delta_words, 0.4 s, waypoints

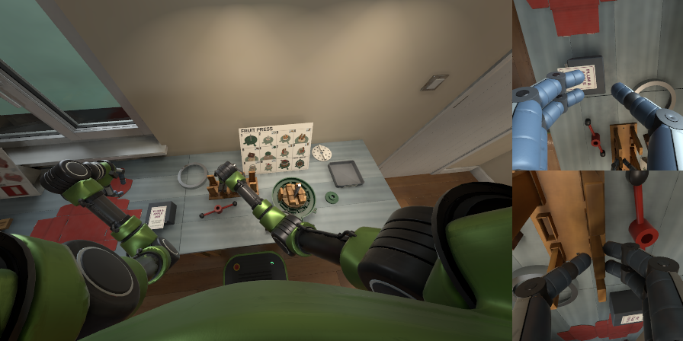R -184 836 400, -25 96 -13, 14 -9 -99, 13, tips 0 -16 145, 12 14 146, -12 14 147. L -557 636 301, -17 99 1, 7 0 100, 29, tips 0 24 145, 12 -23 146, -12 -22 147. Base. Head -6 59. Camera 950, 0 86 51, 100 0 0

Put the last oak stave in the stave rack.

R right 20 up 68 near 3 cw 5 open 5t500499500i500503500m500503500 L right 0 close 1t500500500i500500500m500500500 B500500500
